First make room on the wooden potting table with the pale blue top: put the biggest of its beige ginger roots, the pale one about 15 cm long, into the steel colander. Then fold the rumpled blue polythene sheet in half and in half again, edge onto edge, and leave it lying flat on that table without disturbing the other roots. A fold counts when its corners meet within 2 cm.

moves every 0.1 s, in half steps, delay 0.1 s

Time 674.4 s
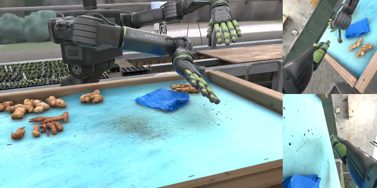C518 R527559411457575450554477419031t555604574i527645595m504653602r482645598l460623585e459509447 L570529482511599499516500599030t555396575i527357597m504347602r482355598l460377585e539496573

R516514503500488492500
R512512503500490494500
R506506502
hold
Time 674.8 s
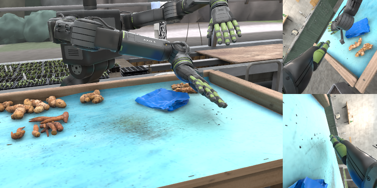C518 R531563411465577446560474424031t555604574i527645595m504653602r482645598l460623585e458511447 L570529483511599499516500599030t555396575i527357597m504347602r482355598l460377585e539497573

hold
hold
R494496506500504502500
R488494507498508506500
R483494511498510508500
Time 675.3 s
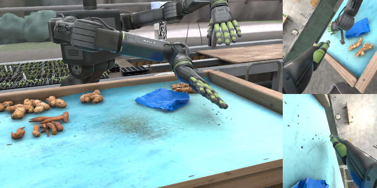C518 R531564411465577447560475424031t555604574i527645595m504653602r482645598l460623585e458511447 L570529482511599499516500599030t555396575i527357597m504347602r482355598l460377585e539497572

R479492513496512508500
R479492513495512510500
R479492513495514510500
R479494511497514510500
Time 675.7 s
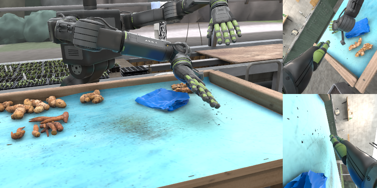C518 R527563413456573448555476420031t555604574i527645595m504653602r482645598l460623585e460511448 L570529482511599499516500599030t555396575i527357597m504347602r482355598l460377585e539497572

R479494511497514510500
R479494513495514510500
R479494513495514512500
R479492511495514512500
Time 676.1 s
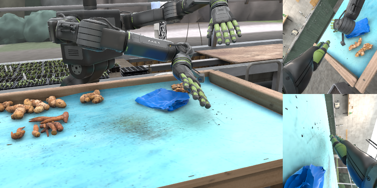C518 R522562415446569451548477415031t555604574i527645595m504653602r482645598l460623585e462512449 L570529482511599499516500599030t555396575i527357597m504347602r482355598l460377585e539497572

R479492511495512510500
R481494511498510508500e510496507
R483496509498510506500
R492494506498506504500
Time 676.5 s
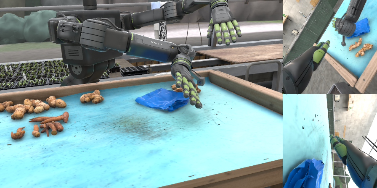C518 R517561417437563454541478412031t555604574i527645595m504653602r482645598l460623585e464512451 L570529482511599499516500599030t555396575i527357597m504347602r482355598l460377585e539497572

R498494504
hold
hold
R502486500502498498500
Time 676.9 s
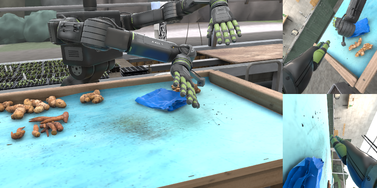C518 R516560417435562456539477411031t555604574i527645595m504653602r482645598l460623585e465511451 L570529483511599499516500599030t555396575i527357597m504347602r482355598l460377585e539497572

R504474494504496494500
R507458490505494490500
R507452486507492490500
R501454486511484489500
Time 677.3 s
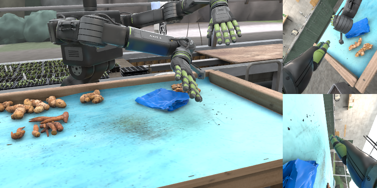C518 R518555415439566455541479412031t555604574i527645595m504653602r482645598l460623585e463509450 L570529482511599499516500599030t555396575i527357597m504347602r482355598l460377585e539497572

R493462490513476487500
R484470493515472485500
R482478497515470485500
R480484497515470487500
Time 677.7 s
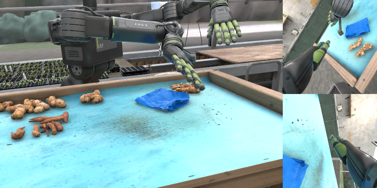C518 R517548413454576453555483418031t555604574i527645595m504653602r482645598l460623585e452504444 L570529482511599499516500599030t555396575i527357597m504347602r482355598l460377585e539497572

R480486499515470489500e427490478
R478486499513470489500
R478488499513470489500
R478490497515470489500
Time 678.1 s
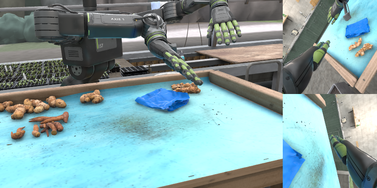C518 R513546412471584453571486431031t555604574i527645595m504653602r482645598l460623585e435502438 L570529483511599499516500599030t555396575i527357597m504347602r482355598l460377585e539497572

R478488497515468487500
R476488497515468487500
R476488495515470489500
R476490495515470489500
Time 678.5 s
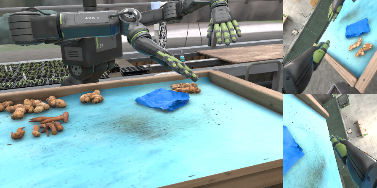C518 R509545411489590459585486448031t555604574i527645595m504653602r482645598l460623585e418504436 L570529482511599499516500599030t555396575i527357597m504347602r482355598l460377585e539497572

R474490494515470489500
R465488490515470491500
R457484485515468491500
R441482476514468493500
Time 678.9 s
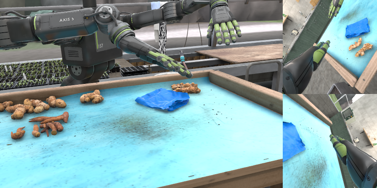C518 R504543409504595469593485467031t555604574i527645595m504653602r482645598l460623585e404506437 L570529483511599498516500599030t555396575i527357597m504347602r482355598l460377585e539497572

R428480470514470495500
R416476465514470495500
R412474463514468497500
R416478463514470499500
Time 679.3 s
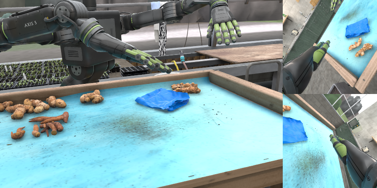C518 R489539401514597481598483488031t555604574i527645595m504653602r482645598l460623585e390508440 L570529482511599498516500599030t555396575i527357597m504347602r482355598l460377585e539497572

R426480470512474499500
R447484479508480498500
R467490488506488500500
R484494497
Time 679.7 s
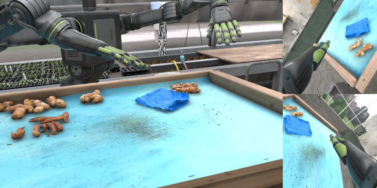C518 R475536395518598492598482504031t555604574i527645595m504653602r482645598l460623585e385509442 L570529482511599499516500599030t555396575i527357597m504347602r482355598l460377585e539497572

R496496502500498500500
hold
hold
R498498504
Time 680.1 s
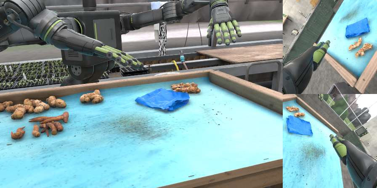C518 R474536394518598493598482505031t555604574i527645595m504653602r482645598l460623585e386509442 L570529483511599499516500599030t555396575i527357597m504347602r482355598l460377585e539497572

hold
hold
hold
hold
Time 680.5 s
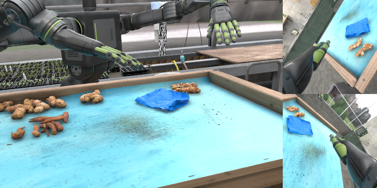C518 R474536394518598493598482505031t555604574i527645595m504653602r482645598l460623585e385509442 L570529483511599499516500599030t555396575i527357597m504347602r482355598l460377585e539497572

hold
hold
hold
hold
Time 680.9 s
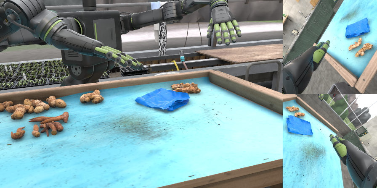C518 R474536394518598493598482505031t555604574i527645595m504653602r482645598l460623585e385509442 L570529483511599499516500599030t555396575i527357597m504347602r482355598l460377585e539497572

done
